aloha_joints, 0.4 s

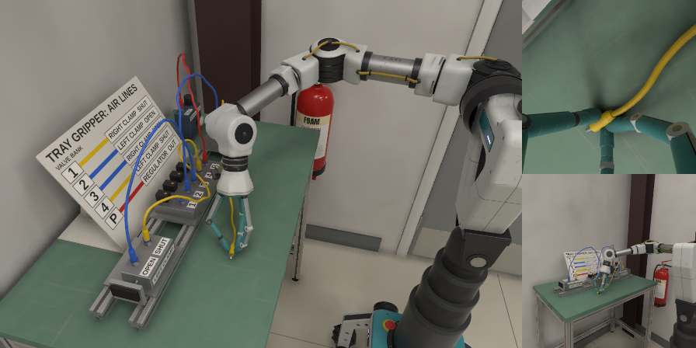R joints 94 15 -104 73 -69 62 25, 556 145 10, -9 35 -93, -89 -44 -8, 6, tips 0 -16 197, -2 4 196, -8 2 199. Torso joints 313. Camera 331 738 740, 21 -76 -62, -96 -27 1
[1.643, 0.255, -1.823, 1.280, -1.197, 1.088, 0.432, 0.03, 0.000, -0.016, 0.197, -0.002, 0.004, 0.196, -0.008, 0.002, 0.199, 0.313]

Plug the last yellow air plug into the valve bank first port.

[1.903, 0.174, -1.888, 1.363, -1.370, 1.192, 0.353, 0.17, 0.000, 0.008, 0.188, -0.026, -0.015, 0.181, 0.026, -0.015, 0.180, 0.313]
